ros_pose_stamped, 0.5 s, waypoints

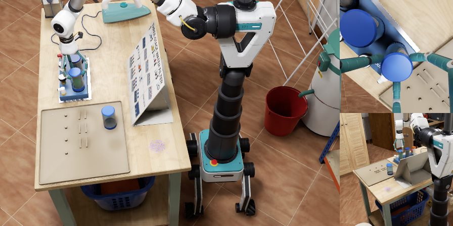R -55 -738 1000, 1 0 -100, 91 41 0, 52, tips 0 -32 198, 29 16 199, -28 17 199. Base. Camera 1321 -377 2414, -62 4 -78, 5 100 1
pose: {position: {x: -0.0552, y: -0.7380, z: 0.9999}, orientation: {x: 0.543, y: 0.840, z: 0.001, w: 0.002}}
gripper: {position: 0.0522}
thumb: {thumb_x: 0.0000, thumb_y: -0.0321, thumb_z: 0.1985}
index: {index_x: 0.0289, index_y: 0.0164, index_z: 0.1991}
middle: {middle_x: -0.0275, middle_y: 0.0166, middle_z: 0.1993}
base: {forward: 0.0000, left: 0.0000, turn_left: 0.000}

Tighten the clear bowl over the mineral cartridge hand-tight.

pose: {position: {x: -0.0548, y: -0.7374, z: 1.0002}, orientation: {x: 0.934, y: 0.358, z: 0.001, w: 0.001}}
gripper: {position: 0.0373}
thumb: {thumb_x: 0.0000, thumb_y: -0.0121, thumb_z: 0.1931}
index: {index_x: 0.0024, index_y: 0.0011, index_z: 0.1910}
middle: {middle_x: -0.0019, middle_y: 0.0009, middle_z: 0.1907}
base: {forward: 0.0001, left: -0.0001, turn_left: 0.000}
